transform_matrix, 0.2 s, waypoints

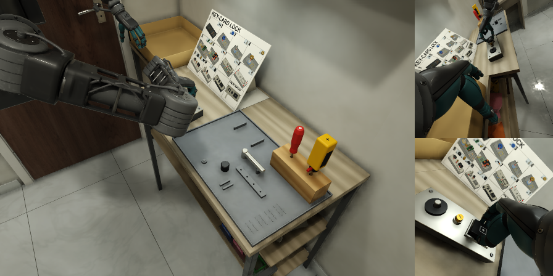R 507 -26 63, 4 -3 -100, 99 14 4, 30, tips 15 24 124, 23 68 125, 7 69 125, -10 43 56. L 454 393 148, 0 0 -100, -42 91 0, 96, tips 15 12 123, 21 -106 124, 4 -106 125, -13 -107 122. Base. Camera 93 -871 783, 37 60 -71, 85 -53 -1
right matrix: -0.142 0.989 0.043 0.507 0.989 0.143 -0.035 -0.026 -0.041 0.038 -0.998 0.063; gripper: 0.030; thumb: 0.015 0.024 0.124; index: 0.023 0.068 0.125; middle: 0.007 0.069 0.125; ring: -0.010 0.043 0.056
left matrix: -0.905 -0.425 -0.002 0.454 -0.425 0.905 -0.004 0.393 0.003 -0.003 -1.000 0.148; gripper: 0.096; thumb: 0.015 0.012 0.123; index: 0.021 -0.106 0.124; middle: 0.004 -0.106 0.125; ring: -0.013 -0.107 0.122
base: 0.000 0.000 0.000

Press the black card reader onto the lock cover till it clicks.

right matrix: -0.132 0.990 0.043 0.505 0.991 0.133 -0.025 -0.028 -0.031 0.039 -0.999 0.055; gripper: 0.013; thumb: 0.017 0.045 0.118; index: 0.022 0.057 0.122; middle: 0.006 0.058 0.121
left matrix: -0.906 -0.423 0.003 0.453 -0.423 0.906 -0.006 0.394 0.000 -0.007 -1.000 0.150
